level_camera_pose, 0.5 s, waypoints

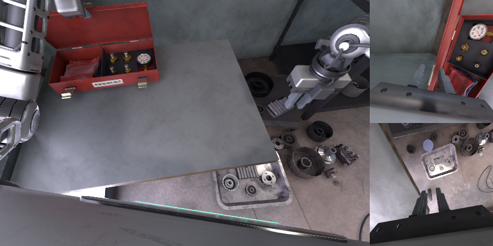R 313 414 302, 0 100 0, 100 0 -2, 24. L -286 276 543, -11 73 67, 15 68 -72, 34. Base. Head 8 60. Camera 495, 0 87 50, 100 0 0
R578603326500600500600500498024 L428569386489573567515568428034 B500500500 E500500

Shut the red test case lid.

R578604326 L430574376489568573514574434034
